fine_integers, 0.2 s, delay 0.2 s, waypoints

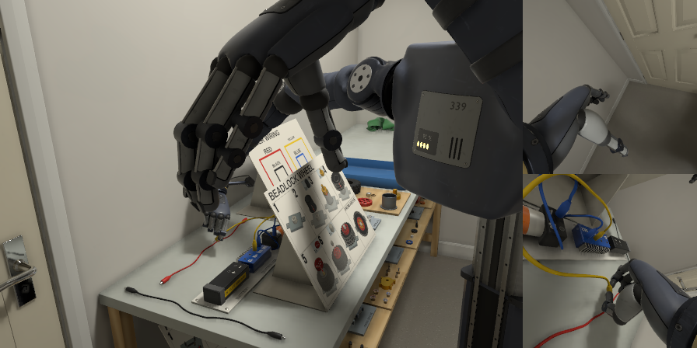R 338 -575 38, 28 7 -96, 21 97 13, 1, tips 18 34 106, 19 57 108, 7 45 63, -10 43 56, -22 42 51. L 575 236 503, 0 0 -100, -100 0 0, 96, tips 15 12 123, 21 -106 124, 4 -106 125, -13 -107 122, -28 -104 102. Camera 718 513 600, -42 -86 -31, -89 45 -4
33825,-57532,3757,3259,28441,1490,136,1761,3441,10586,1851,5700,10842,651,4453,6303,-999,4253,5605,-2188,4167,5066,57490,23614,50256,22221,-22202,-14,9600,1509,1199,12309,2110,-10566,12423,399,-10619,12530,-1255,-10691,12154,-2815,-10438,10221

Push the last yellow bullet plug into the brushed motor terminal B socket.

29744,-55840,5021,3301,31384,2347,0,1808,4045,10335,1998,4914,10414,652,4455,6294,-1011,4278,5599,-2153,4168,5056,57533,23568,50244,22217,-22201,-13,9600,1509,1199,12309,2110,-10566,12423,399,-10619,12530,-1255,-10690,12154,-2815,-10438,10221
